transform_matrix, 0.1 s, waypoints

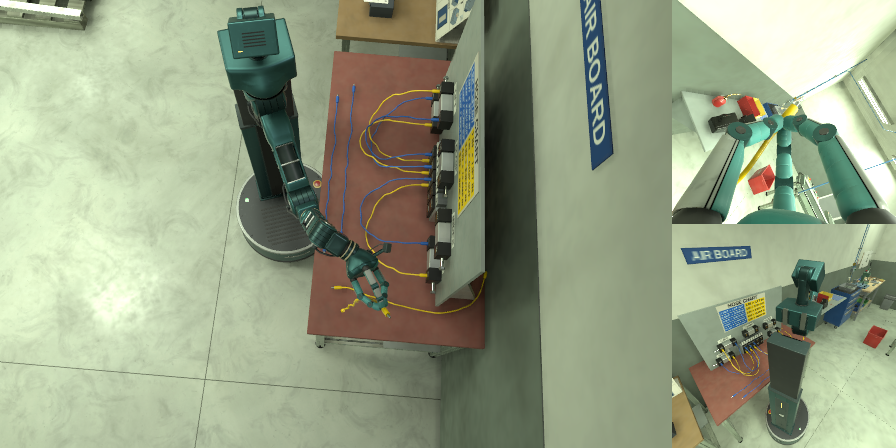R 787 163 692, 98 20 3, 15 -85 50, 0, tips 0 -9 154, 6 3 153, -9 5 154. Base. Camera 973 -48 2122, -29 10 -95, 25 97 3
matrix: -0.129 0.155 0.980 0.787 0.485 -0.852 0.198 0.163 0.865 0.501 0.035 0.692; gripper: 0.000; thumb: 0.000 -0.009 0.154; index: 0.006 0.003 0.153; middle: -0.009 0.005 0.154
base: 0.000 0.000 0.000

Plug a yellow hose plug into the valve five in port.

matrix: -0.136 0.168 0.976 0.803 0.483 -0.849 0.213 0.190 0.865 0.501 0.035 0.693; thumb: 0.000 0.000 0.150; index: -0.002 -0.001 0.149; middle: 0.002 -0.001 0.148
